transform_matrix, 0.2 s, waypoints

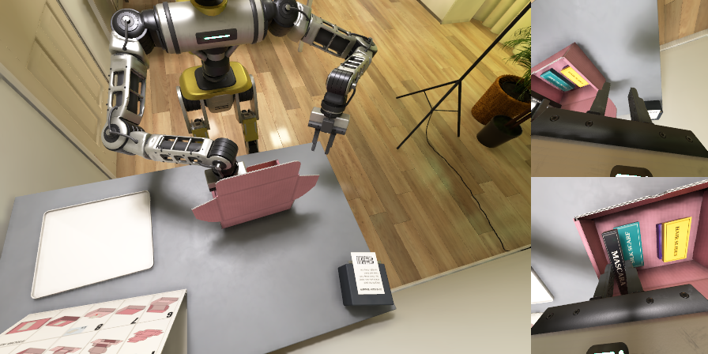R 468 -72 110, 0 -1 -100, -1 100 -1, 20. L 435 244 182, 35 -16 -92, 60 80 9, 33. Base. Camera 799 -104 801, -44 20 -87, 31 95 6
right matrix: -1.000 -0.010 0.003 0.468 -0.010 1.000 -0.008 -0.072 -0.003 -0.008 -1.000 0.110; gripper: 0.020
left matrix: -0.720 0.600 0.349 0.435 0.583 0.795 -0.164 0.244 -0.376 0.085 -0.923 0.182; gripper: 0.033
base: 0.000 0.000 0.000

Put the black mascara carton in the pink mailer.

right matrix: -1.000 -0.011 0.002 0.467 -0.011 1.000 0.000 -0.048 -0.002 0.000 -1.000 0.077; gripper: 0.000
left matrix: -0.720 0.600 0.349 0.435 0.583 0.795 -0.166 0.243 -0.377 0.084 -0.922 0.182
